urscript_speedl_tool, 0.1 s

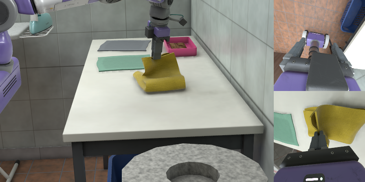R 58 387 1599, -9 97 22, 36 24 -90, 5. L -555 253 1597, 0 100 0, 100 0 3, 94. Camera 1268, -1 31 95, 100 3 0

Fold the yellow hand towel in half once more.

speedl(in_tool([0.018, -0.076, 0.106, 0.00, 0.00, 0.00]), a=5) # right
rq_move(255) # right
speedl(in_tool([0.000, 0.000, 0.000, 0.00, 0.00, 0.00]), a=5) # left
rq_move(0) # left
